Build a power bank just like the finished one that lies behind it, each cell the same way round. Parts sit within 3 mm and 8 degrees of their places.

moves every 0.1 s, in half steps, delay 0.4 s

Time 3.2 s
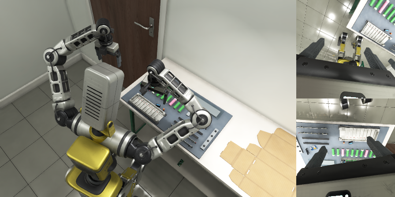C554 R509717405500600500410500543110e559695365 L450699452500600499590500457110e387678437

hold
hold
R500498500 L500498500
R500492500e500492500 L500492500e500492500
R500478500e500478500 L500478500e500478500
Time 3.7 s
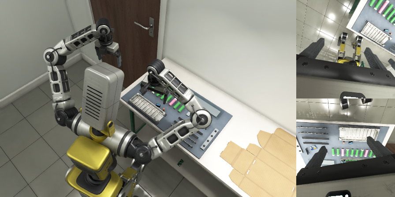C554 R509716404500600501410500543110e558695364 L449699451500600500590500457110e387678437

R500466500e500464500 L500466500e500464500
R500456500e498456501 L500454500e502458499
R500448500e497454502 L500448500e503456498
R500450500e497456502 L500450500e503456498
R500456500e498458501 L502456499e502458499
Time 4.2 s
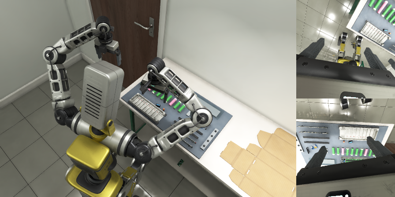C554 R509712405500600501410500543110e558691364 L449694451500600500590500457110e387673437

R500460500e500458500 L500460500e500460500
R500460500e500458500 L500460500e500460500
R500460500e500460500 L500460500e500460500
R500462500e500462500 L500464500e498460501
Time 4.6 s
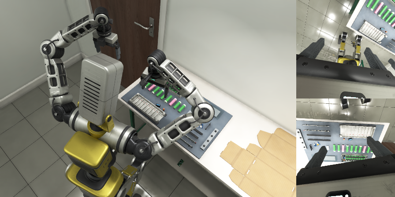C554 R509701405500600501410500543110e558681365 L449684451500600500590500457110e388664437

R500460500e500460500 L500462500e498460501
R500460500e500458500 L500458500e500460500
R500460500e500460500 L500460500e500460500
R500462500e500460500 L500462500e500460500
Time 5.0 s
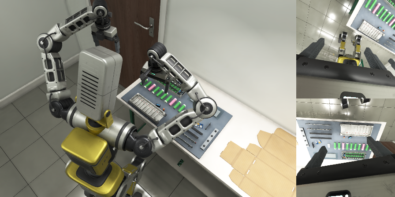C554 R509692405500600501410500543110e558672365 L449675451500600500590500457110e388655437

R500462500e500460500 L500462500e498460501
R500470500e504464500 L500470500e495462503
R500484500e504478500 L500484500e495476503
hold
